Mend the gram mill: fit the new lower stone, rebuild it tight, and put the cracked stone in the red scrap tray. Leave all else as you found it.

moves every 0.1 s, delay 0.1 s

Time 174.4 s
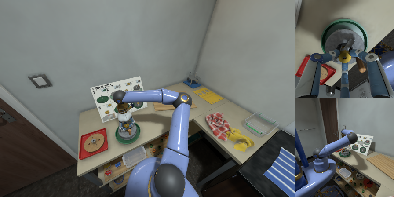C540 R464644352500600499553500415030t500477647i520511647m480512647e544584344

Rt500515493i484491491m516491491
Rt500513494i486492492m514492492
Rt500510495i489493494m510494495
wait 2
R501500500500506500500
R501500500500515500500
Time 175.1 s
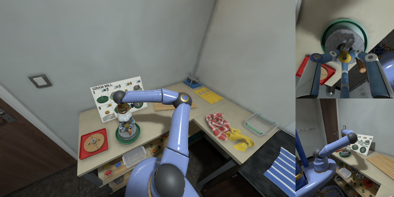C540 R464644352500600499553500415026t500478646i518510646m483510646e544584344

R501500500500530500500
R501500500500542500500t500512495i488493494m511493494
R501500500500547500500t500514495i486491493m513492493e499483491
R501500500500549500500t500515493i484490491m515491491
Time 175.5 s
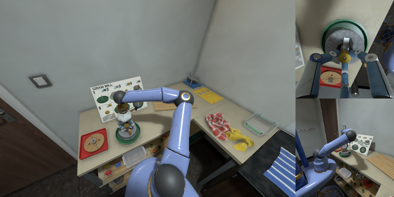C540 R465644351499600500506500400026t500478646i518510646m482510646e544579341

R501500500500549500500
R501500500500548500500e496481488
R501500500500549500500t500514494m515489492
R501500500500548500500
